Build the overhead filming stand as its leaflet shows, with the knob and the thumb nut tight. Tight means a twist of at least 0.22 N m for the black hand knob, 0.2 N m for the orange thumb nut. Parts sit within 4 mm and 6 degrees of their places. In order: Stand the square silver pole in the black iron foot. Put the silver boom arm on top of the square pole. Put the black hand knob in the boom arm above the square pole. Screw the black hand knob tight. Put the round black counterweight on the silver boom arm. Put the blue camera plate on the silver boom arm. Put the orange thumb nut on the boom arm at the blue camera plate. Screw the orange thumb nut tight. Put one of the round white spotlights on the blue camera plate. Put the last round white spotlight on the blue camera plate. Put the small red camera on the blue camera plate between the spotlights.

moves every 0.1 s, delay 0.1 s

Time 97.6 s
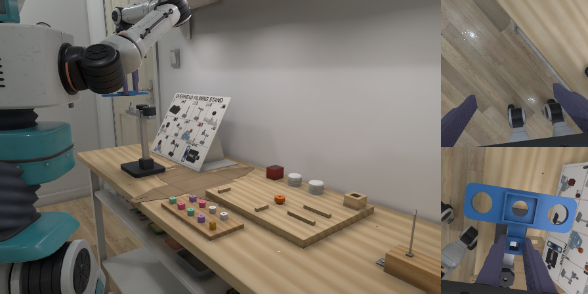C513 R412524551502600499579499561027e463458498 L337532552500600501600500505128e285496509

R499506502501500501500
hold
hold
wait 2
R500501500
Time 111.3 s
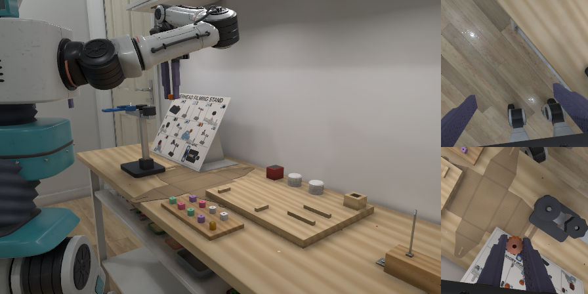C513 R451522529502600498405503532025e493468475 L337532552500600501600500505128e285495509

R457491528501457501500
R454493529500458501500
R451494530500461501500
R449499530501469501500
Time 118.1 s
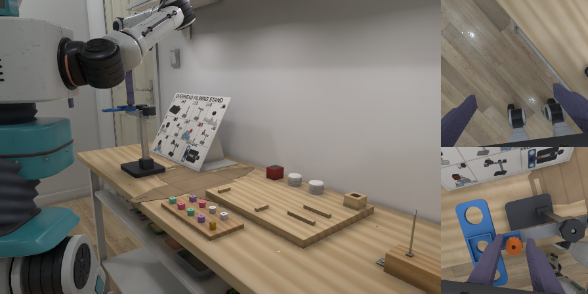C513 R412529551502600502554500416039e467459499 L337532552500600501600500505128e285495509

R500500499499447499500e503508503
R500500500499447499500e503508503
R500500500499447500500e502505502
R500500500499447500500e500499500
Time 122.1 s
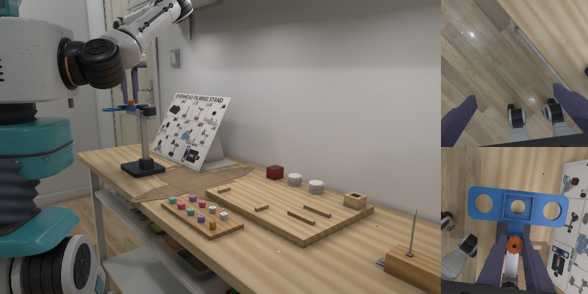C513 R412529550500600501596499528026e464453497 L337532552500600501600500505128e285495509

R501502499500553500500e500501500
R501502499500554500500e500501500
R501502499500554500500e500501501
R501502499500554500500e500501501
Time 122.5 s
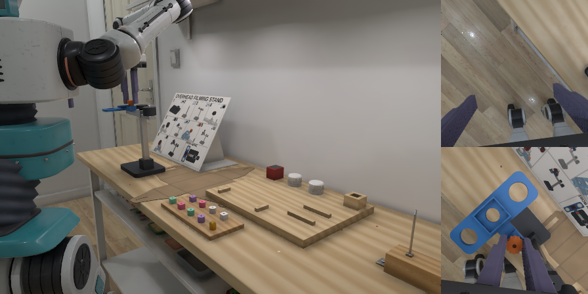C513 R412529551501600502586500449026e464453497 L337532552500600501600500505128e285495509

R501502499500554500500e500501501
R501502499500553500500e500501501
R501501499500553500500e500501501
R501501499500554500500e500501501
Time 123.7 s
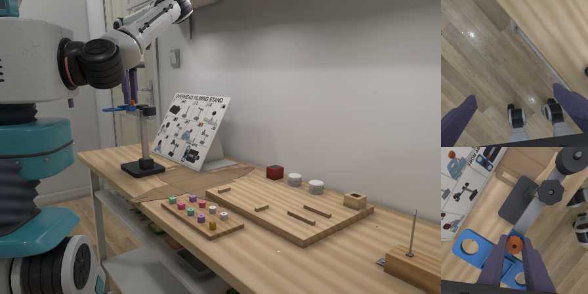C513 R413529551502600501454502411025e464454497 L338532552500600501600500505128e285495509

R501501500500496500500
R501501500500492500500
R500500499500475499500
R500500499499456499500
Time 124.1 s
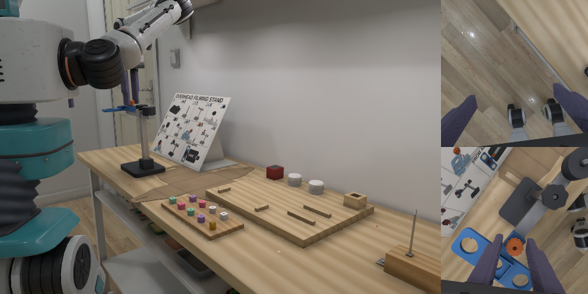C513 R413529551502600501472502404039e465455497 L338532552500600501600500505128e285495509

R500500500499448500500e506512505
R500500500499447500500e506512505
R500500500499446500500e504510504
R499499500499446500500e503509503
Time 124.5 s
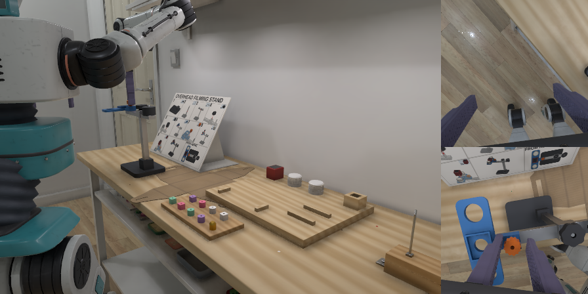C513 R412529551502600501551500414039e467459499 L338532552500600501600500505128e285495509

R500500500499447500500e502508503
R501500500499447499500e502508503
R500500501500446499500e502508503
R500500501499446500500e500500500
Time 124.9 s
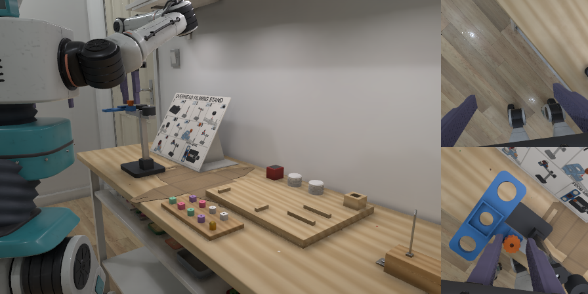C513 R412529550501600501598499480039e468463500 L338532552500600501600500505128e285495509

R500500500499447500500
R499499500500447500500
R500500499499447499500e499499500
R500500500499446499500e499498500
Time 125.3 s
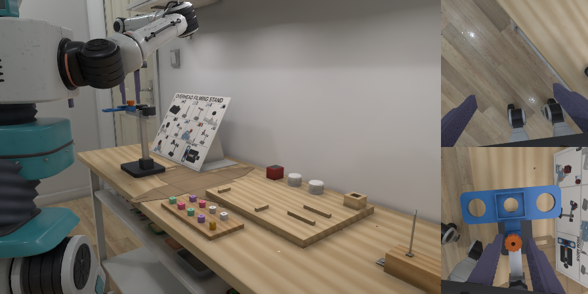C513 R413529550501600500581499558039e468463500 L338532552500600501600500505128e285495509

R500499500499446500500
R500500500499447500500e500499499
R500500500500447500500e499498499
R499499500500446499500e500501500
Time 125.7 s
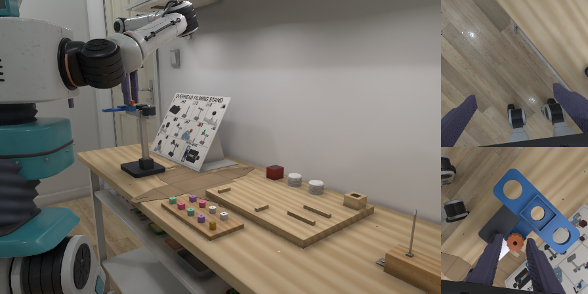C513 R413529550501600500512500599039e468462500 L338532552500600501600500505128e285495509

R500500500499446499500e499498500
R500501500499447500500
R500500500499447500500
R500501500499447500500e499499500
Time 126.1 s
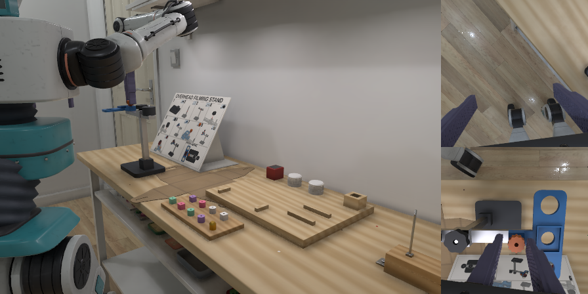C513 R413529550502600499435502576039e468463500 L338532552500600501600500505128e285495509

R499500501500447500500
R499500500500446500500
R500500500499446499500e499499500
R500500500499451500461e499498499
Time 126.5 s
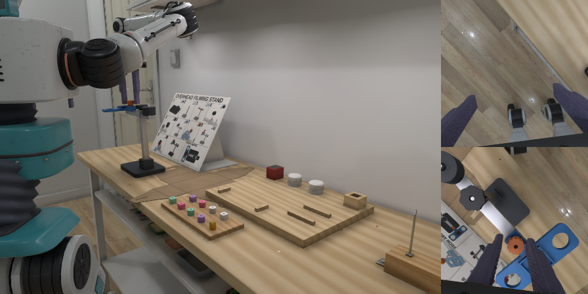C513 R413529551502600500400502503039e468463500 L338532552500600501600500505128e285495509

R500499500500471500500
R501500500
R500500500500501500500
R501501500500507500500
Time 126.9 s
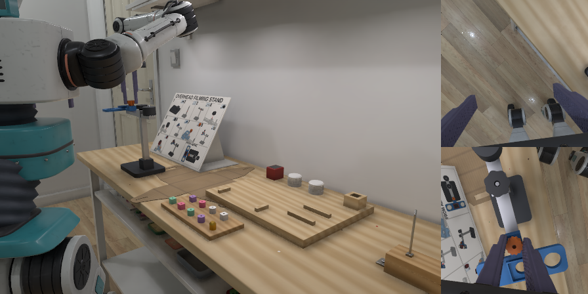C513 R413529551502600500402502479026e468463500 L337532552500600501600500505128e285495509

R501501500500525500500
R501501499500544500500
R501501499501553500500
R502501499501554500500
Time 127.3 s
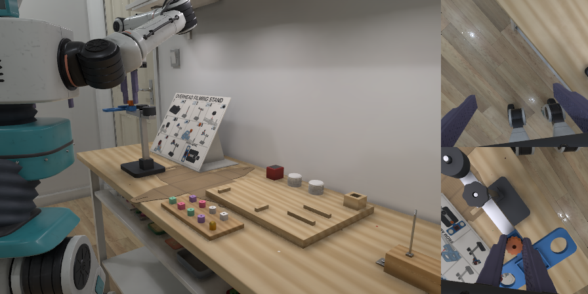C513 R413529550502600500406501535026e467460499 L337532552500600501600500505128e285495509

R502501499500554500500e498494498
R502502500500554500500
R502502500500554500500
R502502499500554499500
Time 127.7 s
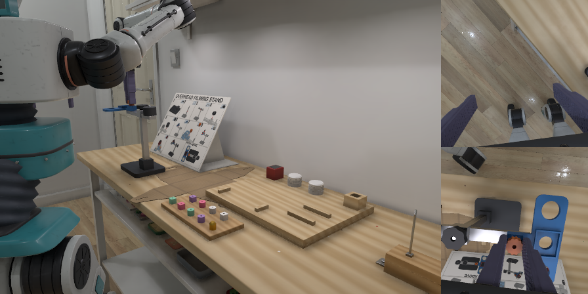C513 R413529550500600500472500596026e466456498 L337532552500600501600500505128e285495509

R502502499500554499500
R502502499500554500500e496494498
R502502499500554500500e499499500
R502502499500554500500e500501501
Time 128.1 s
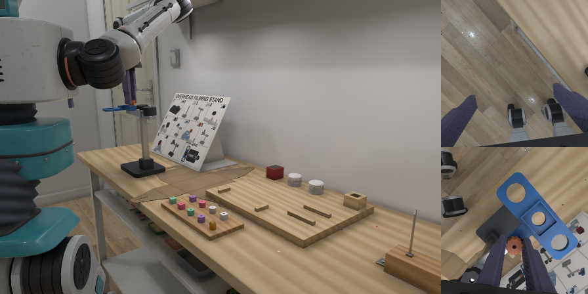C513 R412529550500600501543499590026e464453496 L337532552500600501600500505128e285495509

R502502498500554500500e500501501
R502502498500554500500e500501501
R502502498500554500500e499501501
R501502499500554500500e499501501
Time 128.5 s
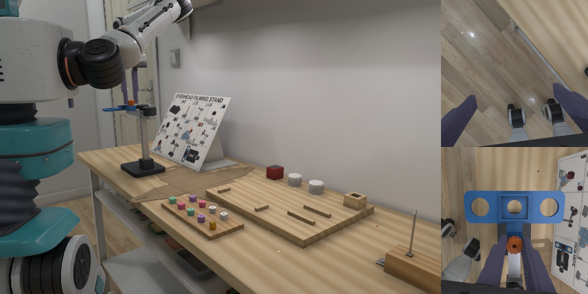C513 R412529550500600502596499529025e464453496 L337532552500600501600500505128e285495509

R501502499500554500500e499501502
R501502499500554500500e500501501
R501502499500554500500e500501501
R501502499500554500500e500501501
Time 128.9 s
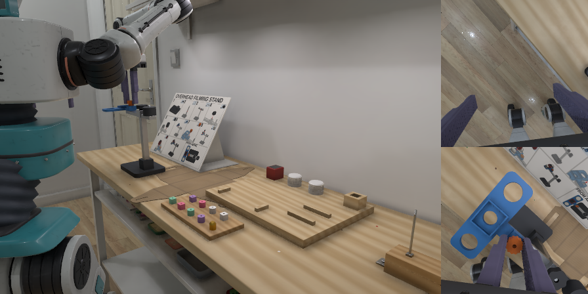C513 R412529551501600502580500440025e464454497 L338532552500600501600500505128e285495509

R501502499500554500500e500501501
R501502499500554500500e500501501
R501501498500554500500e500500500
R501501498500553500500e499500500
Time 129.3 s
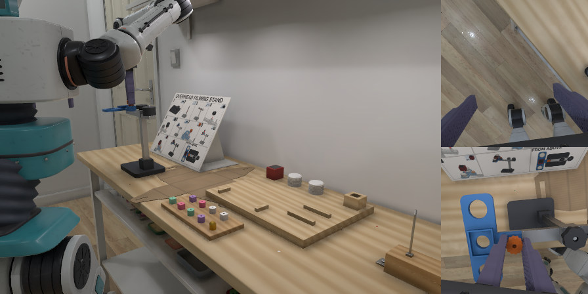C513 R412529551501600502509502400025e464454497 L338532552500600501600500505128e285495509

R501501499500553500500e499500501
R501501499500550499500e499500501
R500501499500531499500e499501501
Re499500501
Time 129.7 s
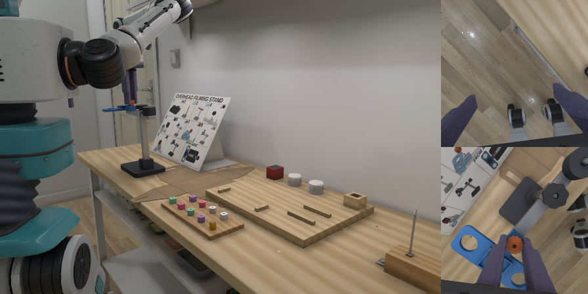C513 R413529551502600501454502411025e464454497 L337532552500600501600500505128e285495509

hold
R501501500500500500500
hold
R501501500499500500514
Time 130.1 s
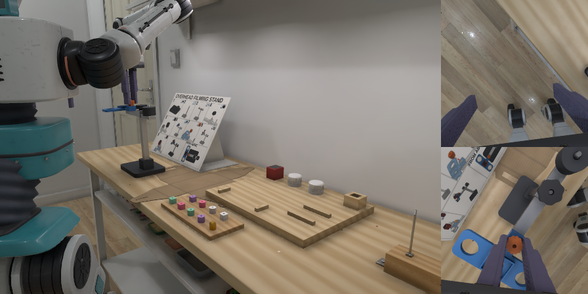C513 R413529551502600501453502412025e464454497 L338532552500600501600500505128e284495509

R501501500500499500500
R501501499500498499500
R500501500500496499500
R499500501500492500500
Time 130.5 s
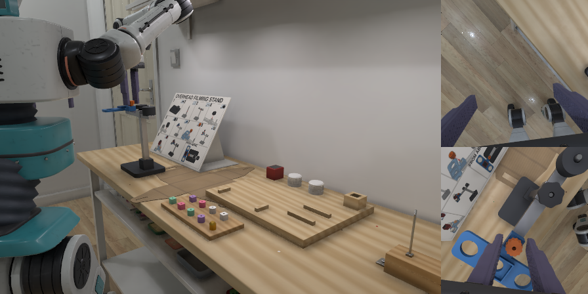C513 R413530551503600501457502410039e464454497 L338532552500600501600500505128e285495509

R499499500499474500500
R500499500499456500500
R500500500499448500500e506511503
R500500499499446500500e506512504
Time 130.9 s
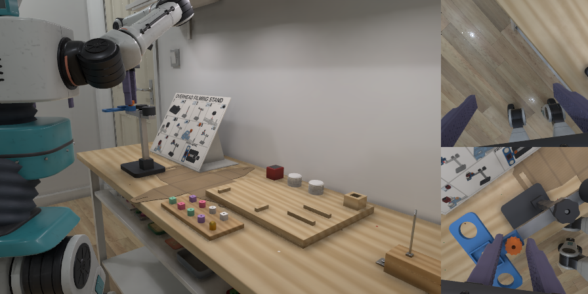C513 R412529551502600501512501401039e466457498 L338532552500600501600500505128e284495509

R500500500499446500500e504510503
R500499500499447500500e503508503
R500499500499447500500e503508503
R500500500499447499500e503508503
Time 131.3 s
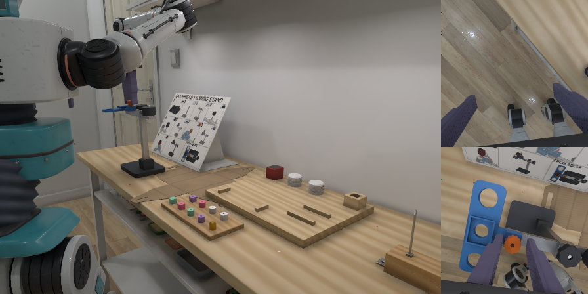C513 R412529551501600501581500442039e467461500 L338532552500600501600500505128e285495509

R500501500500446499500e502508503
R500500500499446500500e500500500
R500500500499447500500
R500499500499447500500
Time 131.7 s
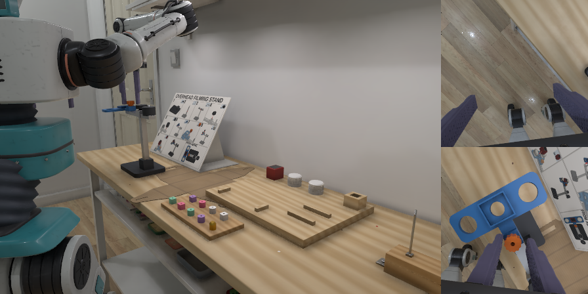C513 R412529550500600501595499531039e468462500 L338532552500600501600500505128e285495509

R501500500499446499500e499499500
R500500501500446499500e499498499
R499499500500446500500
R500500500499447500500e500499500
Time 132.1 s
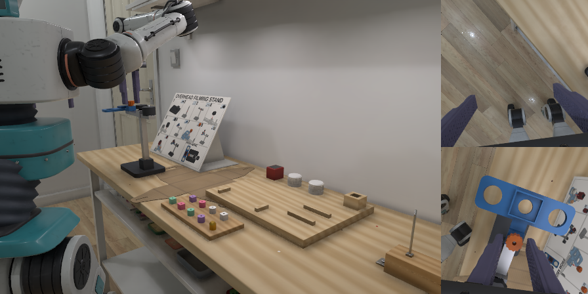C513 R413529550500600500541500591039e468463500 L337532552500600501600500505128e285495509

R500500501499447499500
R500500500499446499500
R500501500499446500500e500499499
R501500501499447500500
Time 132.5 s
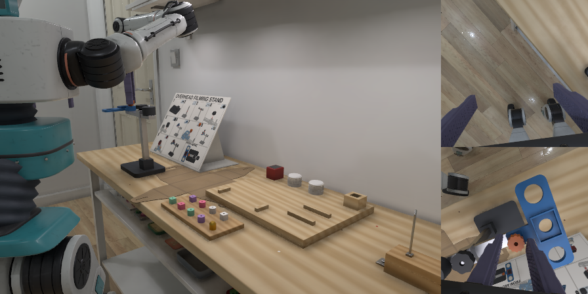C513 R413529550501600500461501592039e468462500 L338532552500600501600500505128e285495509

R500499501500447500500
R499500500500446500500e500498500
R500500500499446500500
R500500500499446499500
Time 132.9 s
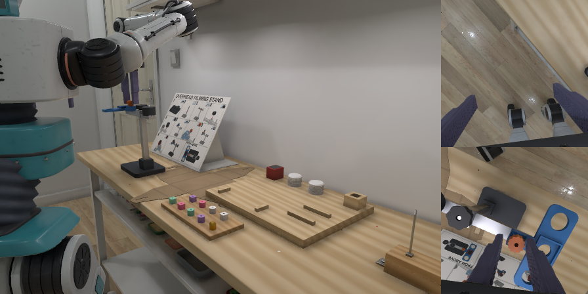C513 R413529550502600500410502543039e468462500 L338532552500600501600500505128e285495509

R501501500499447499500e500499499
R500501499499451500461e500498498
R499500499500470500500
R500499499500492500500
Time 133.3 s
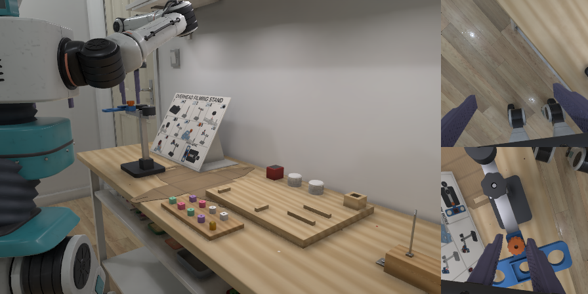C513 R413529551503600500403503477039e468463500 L337532552500600501600500505128e285495509

R500499500500502500500
R501500500500507500500
R501500500500525500500
R501500500501544500500
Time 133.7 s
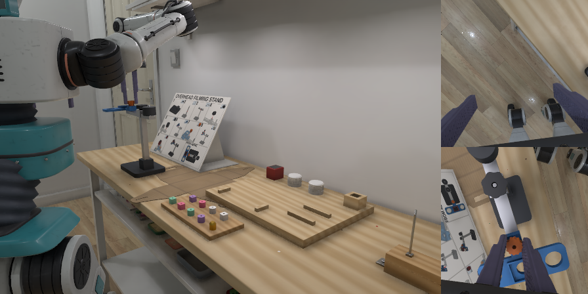C513 R413529551502600500400502505026e468462500 L337532552500600501600500505128e285495509

R501500500501552500500
R501500500501554500500e498493497
R501500500501554500500e497494498
R501500500500554500500
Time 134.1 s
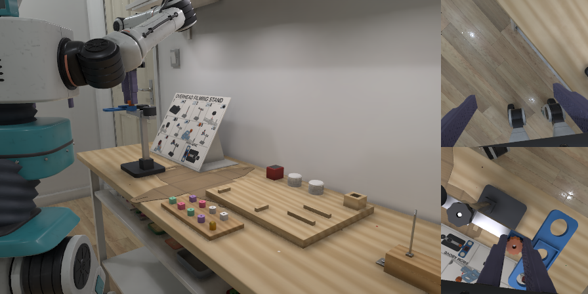C513 R413529550501600500428501569025e467458498 L337532552500600501600500505128e285495509

R502500500500554500500
R502500500500554499500
R502500500500554499500
R502501499501554499500e497494498
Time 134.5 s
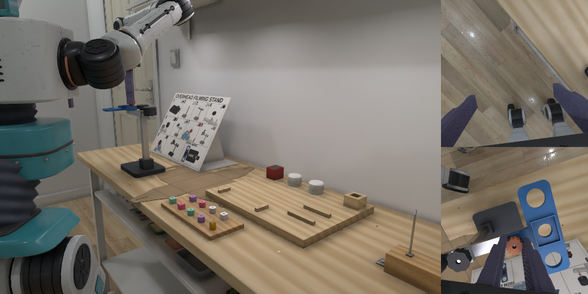C513 R412529550500600500503500600025e464454497 L337532552500600501600500505128e285495509

R502501499501554499500e499498500
R502501499500554499500e499500500
R502501499500554499500e499500501
R502501499500554499500e499501501
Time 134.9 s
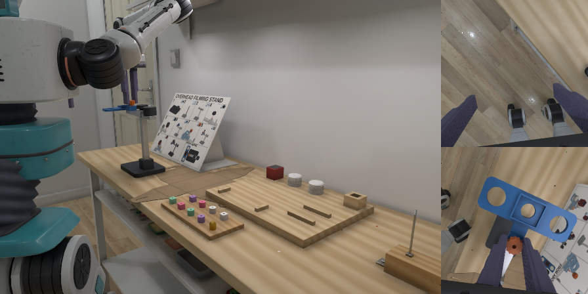C513 R412529550500600501582500557025e464454497 L337532552500600501600500505128e285495509

R502501498500554499500e499500500
R502501498500553499500e499499500
R502501498500553499500e499499500
R501501498500554499500e499500501
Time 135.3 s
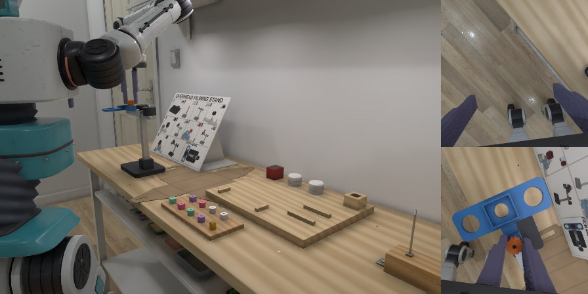C513 R412529551500600502599500489025e465454497 L338532552500600501600500505128e285495509

R501500498500554499500e498500501
R501500498500554499500e498500501
R501500498500554500500e498500501
R501500499499554500500e498500501
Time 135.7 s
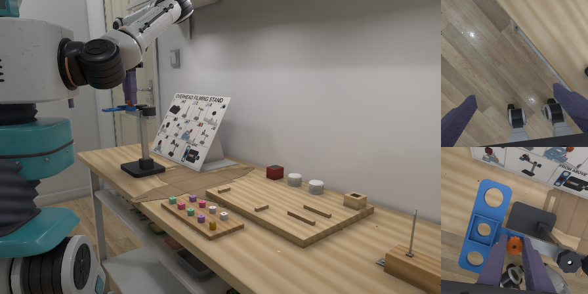C513 R412529551501600503549502413025e465454496 L338532552500600501600500505128e285495509

R501501499499554500500e498500501
R500501498500553500500e499500501
R500500499500553500500e499500501
R501500500500550500500e499501502
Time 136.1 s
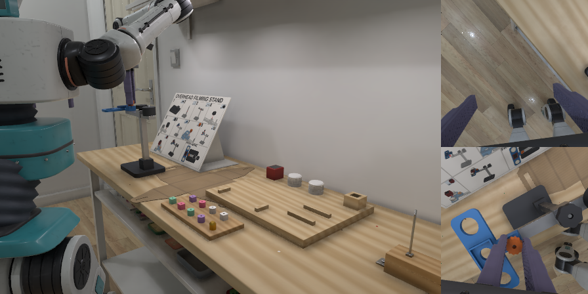C513 R413529551502600502480502402025e464454497 L338532552500600501600500505128e285495509

R500500500500531500500
R500500500500510500500
hold
hold
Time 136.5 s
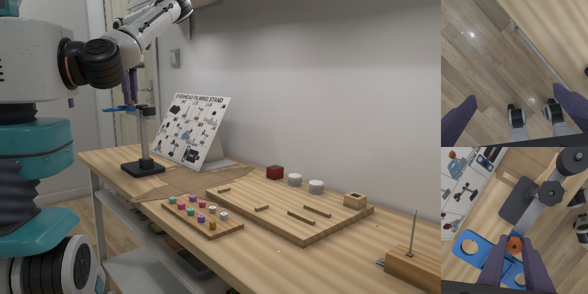C513 R413529551502600501454502411025e464454497 L338532552500600501600500505128e285495509

R500500500500499500515
R500501500500498500514
R500501500500496500500
R500500500499492500500
R500500500499475500500
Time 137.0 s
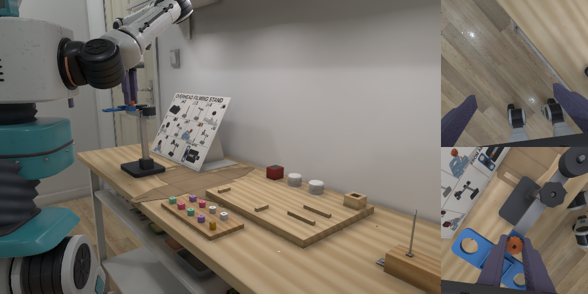C513 R413529551502600501465501406039e464454497 L338532552500600501600500505128e285495509

R500500500500457500500
R500500500500449500500e505510504
R500499500499448499500e505511505
R500500500499448499500e504510504
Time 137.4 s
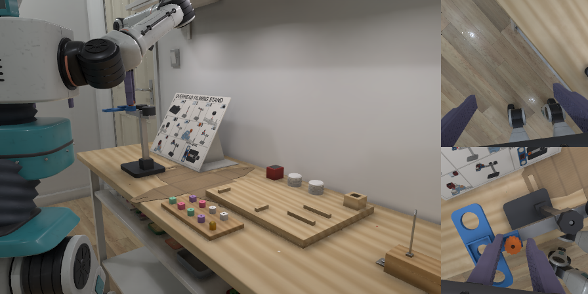C513 R412529551502600501531501405039e466458499 L338532552500600501600500505128e285495509

R500500500499448500500e503509503
R501500500499448500500e503509503
R501500500499448499500e503508503
R500500500499447499500e502507503
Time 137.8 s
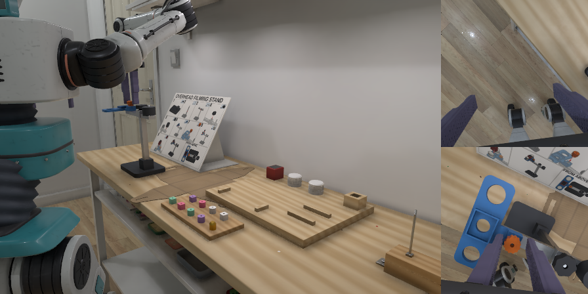C513 R412529551501600501590499457039e468462500 L338532552500600501600500505128e285495509

R499500500499447500500e500502501
R500500500499448500500e500498499
R500500500499448500500e500501500
R500500500499448499500
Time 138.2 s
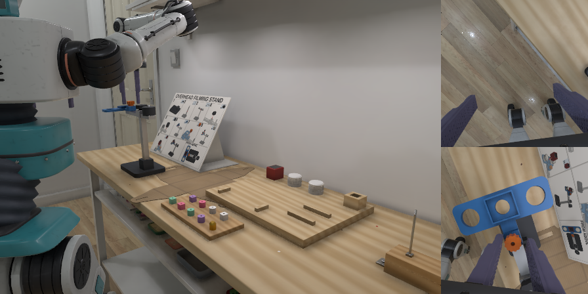C513 R412529550501600500589499545039e468463500 L338532552500600501600500505128e285495509

R500500501500448499500e499498500
R499499500500448500500
R499499499499448500500e500499500
R501501500499448499500e499499500
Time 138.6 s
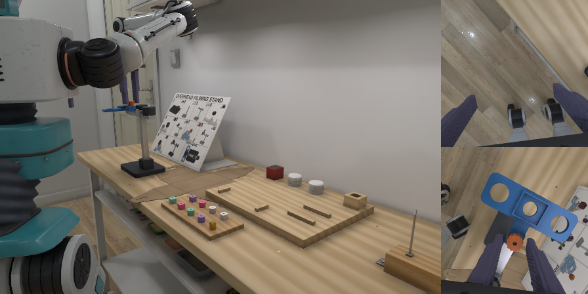C513 R413529550501600500539500592039e468462500 L338532552500600501600500505128e285495509

R501500501499447500500
R500500500499447500500e500500500
R500500500500448500500e499498499
R499500500500448500500e500502501
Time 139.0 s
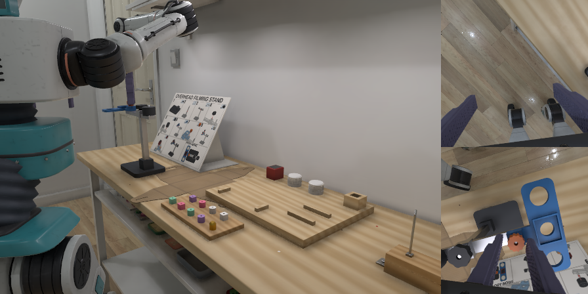C513 R413529550501600500451501587039e468462500 L337532552500600501600500505128e285495509

R500500500499448499500e500501501
R500500500499448499500e499498500
R500500499499451500461
R500500500500471500500
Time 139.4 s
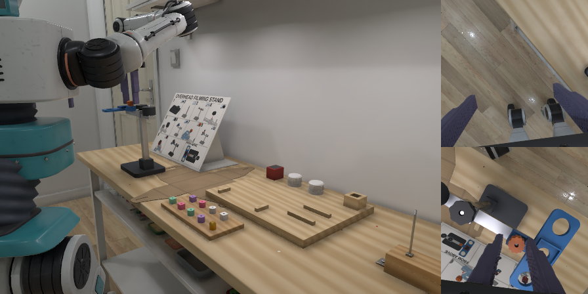C513 R413529550502600500407502536039e468463500 L338532552500600501600500505128e285495509

hold
R500500500500502500500
R500500500500507500500
R501501500500523500500
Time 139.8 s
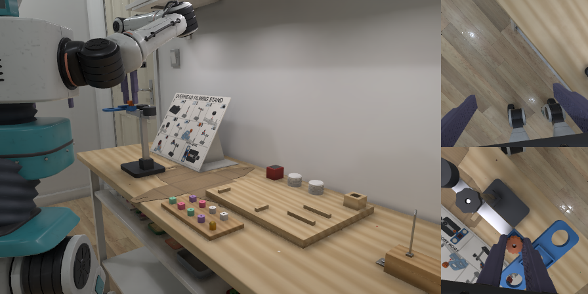C513 R413529550502600500406502533025e468463500 L337532552500600501600500505128e284495509

R501501500501540500500
R501501500501548500500
R501501499501549500500
R501501500500549500500
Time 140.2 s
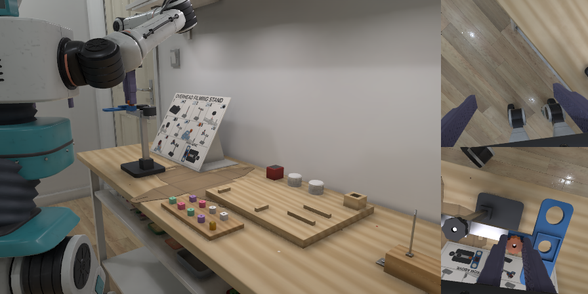C513 R413529550501600500448500585025e467459499 L337532552500600501600500505128e284495509

R501501500500549500500e497495498
R501501500501549500500e497495498
R502501500501549500500
R502501500501549499500
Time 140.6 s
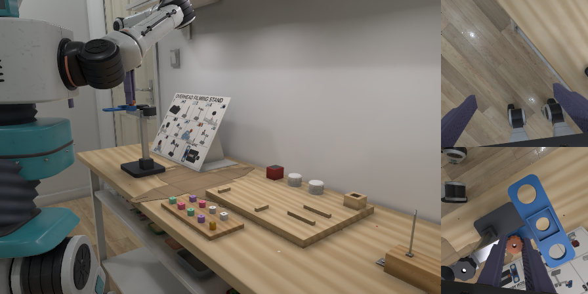C513 R412529550500600500521500598025e466456498 L337532552500600501600500505128e285495509

R501501499500549499500
R501502499500549500500e497495498
R501502499501549500500e500499500
R501501499501549499500e500500501
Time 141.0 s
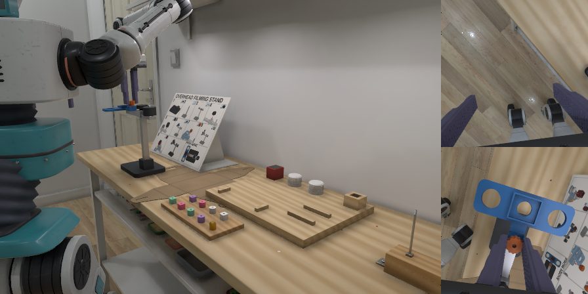C513 R412529550500600501582499557025e464453497 L338532552500600501600500505128e285495509

R502501499500549499500e500501501
R502501499500549500500e500500500
R502501499501549500500e499500500
R501501499500549499500e499500500
